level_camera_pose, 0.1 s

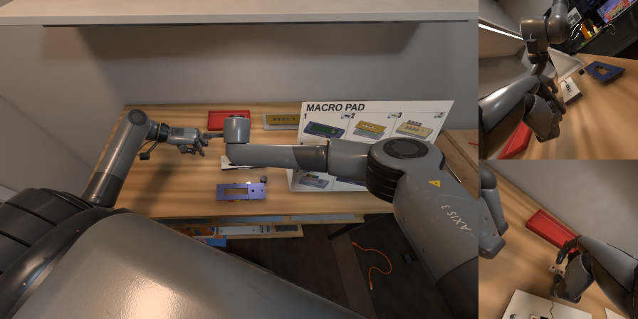R -15 562 459, 0 100 3, 9 -3 100, 9, tips 17 28 108, 26 65 109, 6 43 75, -13 40 66. L -136 546 399, 40 91 4, -91 41 -10, 0, tips 23 -43 81, 23 -47 124, 6 -44 75, -13 -41 67. Head 22 56. Camera 596, 0 83 56, 100 0 0
R496640365500600503509497600009t500500500i500500500m500500500r500500500 L466637350540591504409541490000t500500500i500500500m500500500r500500500 E500500

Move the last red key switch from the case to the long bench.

R495638359500600503509497600010 L466636350i500499500m500500501
